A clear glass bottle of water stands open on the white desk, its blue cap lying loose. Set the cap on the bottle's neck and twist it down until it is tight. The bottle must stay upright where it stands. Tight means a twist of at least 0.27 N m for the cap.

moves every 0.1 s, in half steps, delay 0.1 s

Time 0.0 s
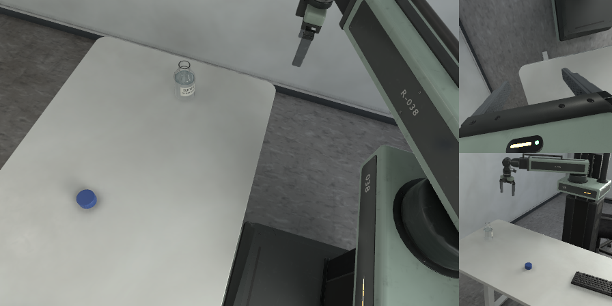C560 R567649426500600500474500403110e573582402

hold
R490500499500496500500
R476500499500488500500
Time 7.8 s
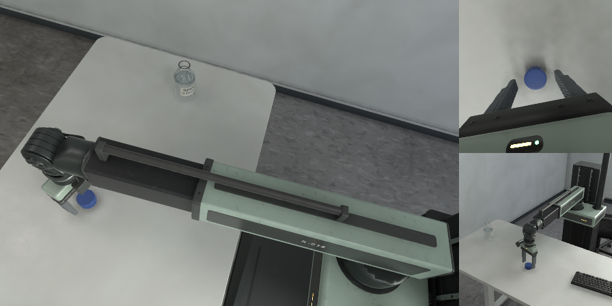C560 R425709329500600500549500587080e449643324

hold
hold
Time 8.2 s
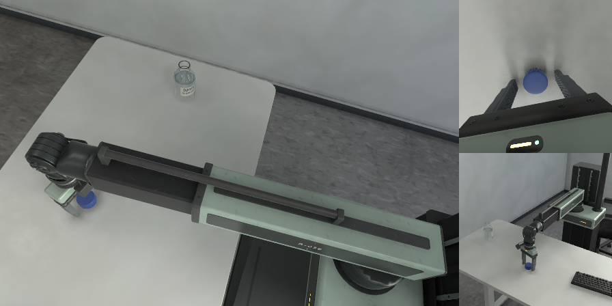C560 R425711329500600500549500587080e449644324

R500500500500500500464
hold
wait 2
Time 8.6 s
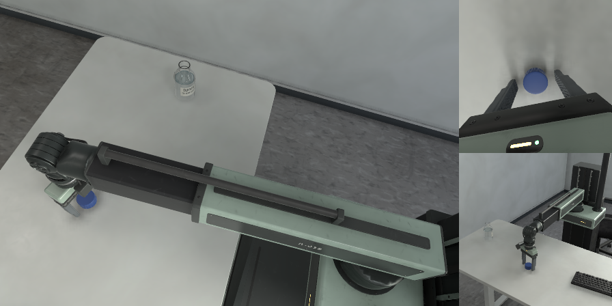C560 R425711329500600500549500587080e449644324

hold
hold
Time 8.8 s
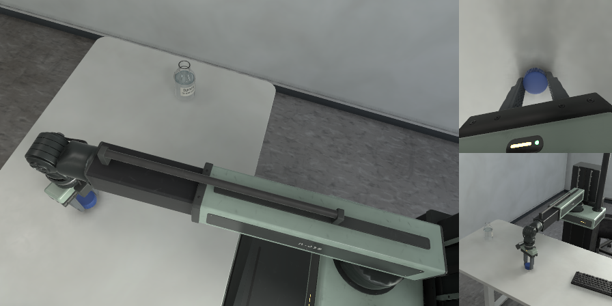C560 R425711329500600500549500587045e449644324

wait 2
R500496500
R500488500e502488500
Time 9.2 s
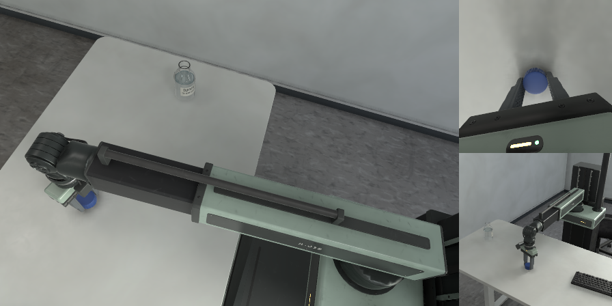C560 R425711329500600500549500587046e449644324

R500478500e502478500
R500466500e502466500
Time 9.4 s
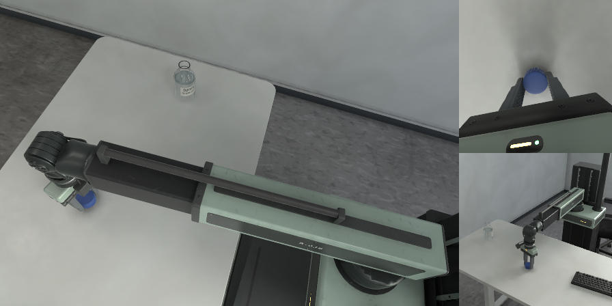C560 R425708329500600500549500587046e449641324

R500454500e502460500
R502444500e502454500
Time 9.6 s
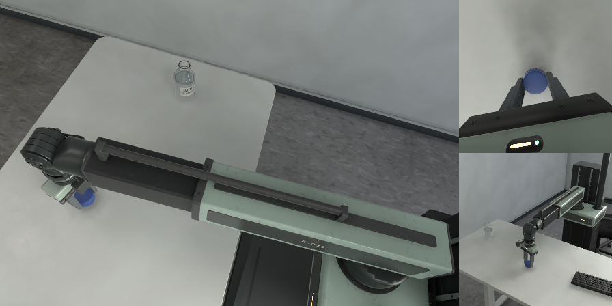C560 R425704329500600500549500587046e449637324

R502440500e502456500
R500444500e502456500
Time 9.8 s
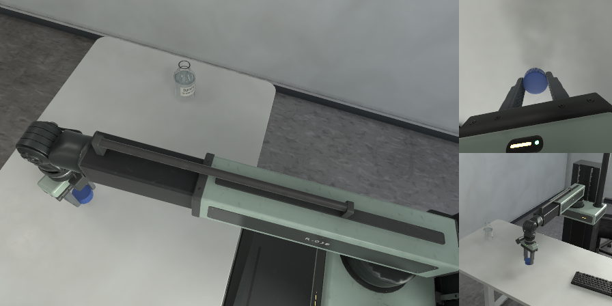C560 R425700329500600500549500587046e449634324

R500442500e500456500
R500442500e502456500
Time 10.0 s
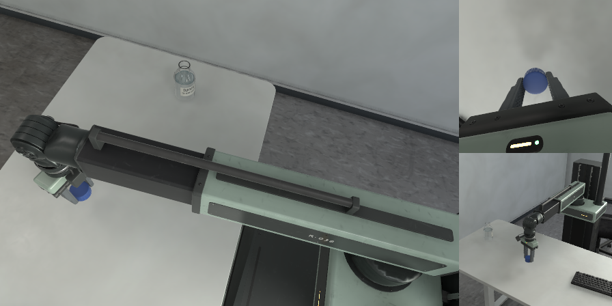C560 R425695329500600500549500587046e449629324

R500440500e502456500
R500442500e502456500
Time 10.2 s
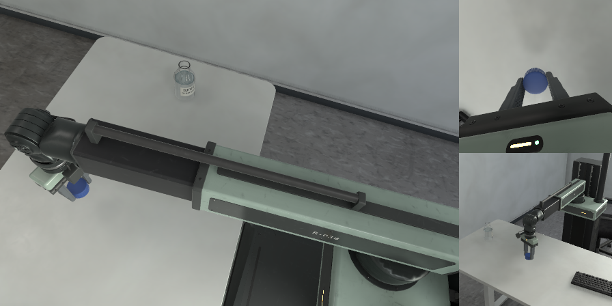C560 R425690329500600500549499587046e449624324

R500444500e502456500
R500442500e502456500
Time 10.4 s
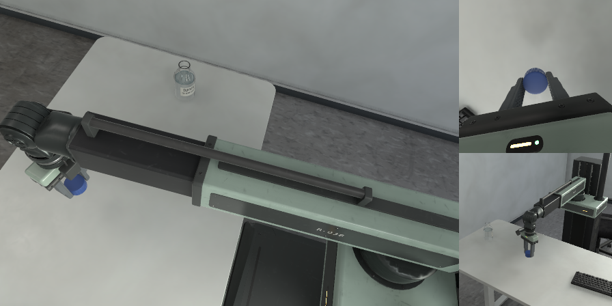C560 R425685329500600500549499587046e449619324

R500442500e502456500
R500442500e502456500
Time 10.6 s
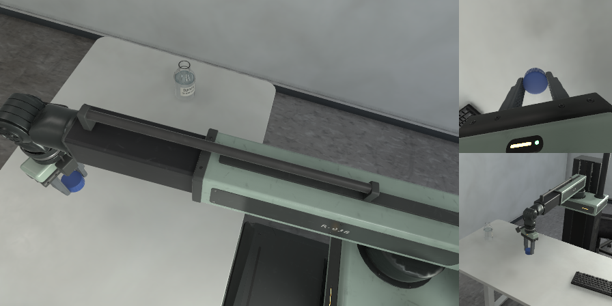C560 R425679329500600500549499587046e449612324

R500442500e502456500
R500442500e502456500
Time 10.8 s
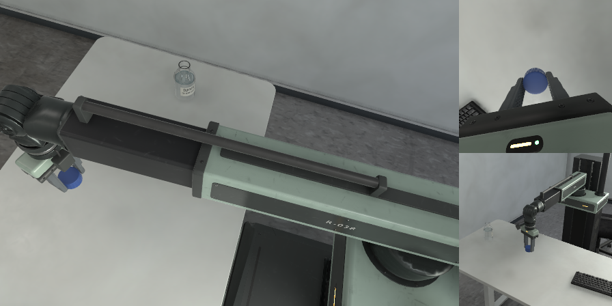C560 R425674329500600500549500587046e449607324

R500444498e502456500
R500450498e502456500
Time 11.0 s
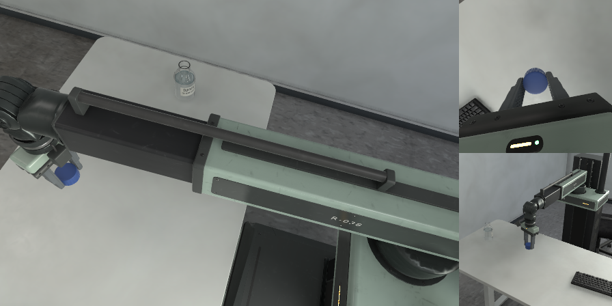C560 R425669329500600500549500587046e449602324

R500462500e502464500
R500480500e502480502
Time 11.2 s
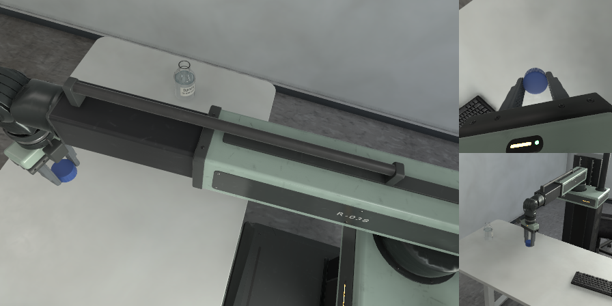C560 R425664329500600500549500587046e449597324

hold
hold
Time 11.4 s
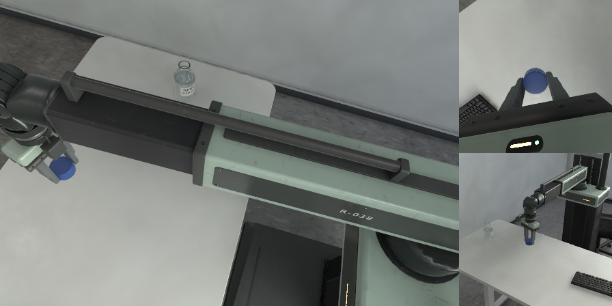C560 R425664329500600500549500587046e449597324

R509500515500504500500
R520500533500506500500
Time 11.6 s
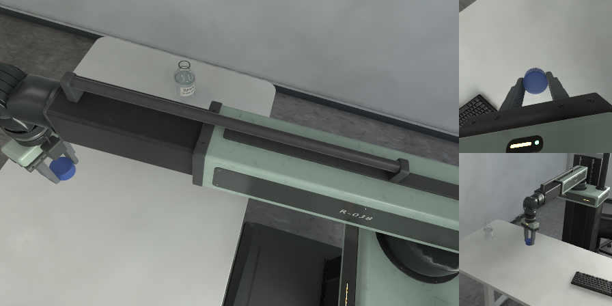C560 R426664330500600500550500587046e450597325

R533498558500510500500
R546500581500516500500
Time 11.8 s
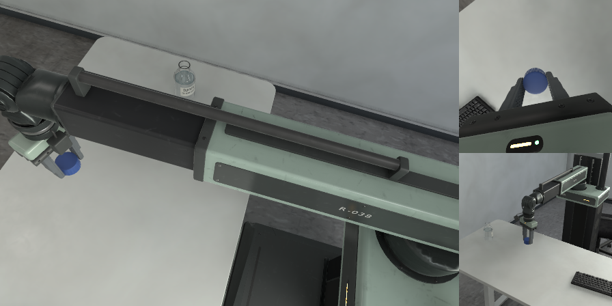C560 R428664334500600500552500586046e451597327

R557500599500520500500
R562500607500520500500
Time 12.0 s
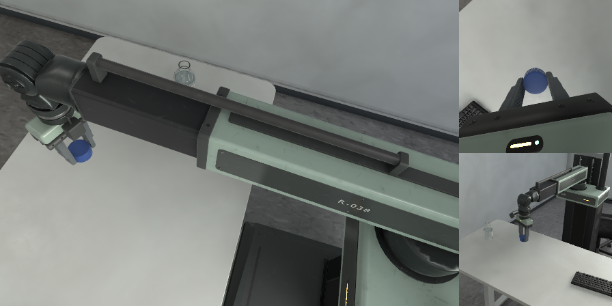C560 R433664343500600500557500582046e456597334

R564498610500520500500
R564498612502520500500
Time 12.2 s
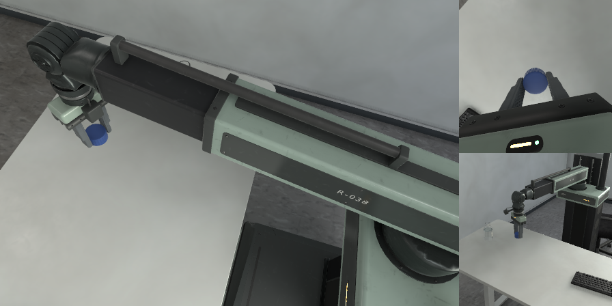C560 R440664355500600499563501577046e462597344

R564500612502522498500
R564500612502522498500
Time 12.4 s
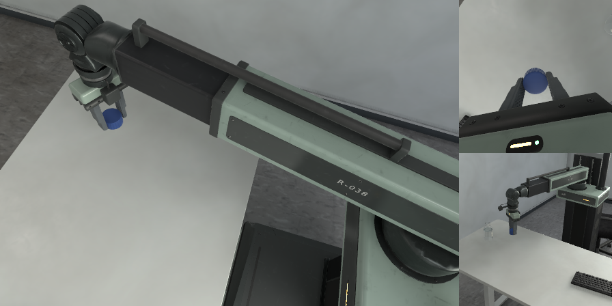C560 R447664368500600500569501572046e468597354

R564500614500520500500
R566498612500520500500
